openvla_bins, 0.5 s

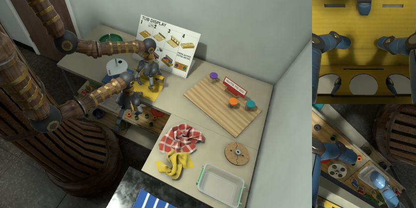R -159 45 1288, -5 59 80, -90 -38 23, 39, tips 0 -29 163, 146 0 157, 0 29 162, -146 0 157. L -54 -146 1378, -5 60 80, -95 22 -23, 73, tips 0 46 179, 46 0 179, -1 -47 180, -47 -2 179. Base. Camera 1099, 3 -56 -83

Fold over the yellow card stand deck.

128 128 128 128 128 128 52 128 128 128 128 128 128 128 128 128 128 128 128 128 127 124 131 130 127 91 128 128 128 128 128 128 129 129 127 128 129 128 128 128 128
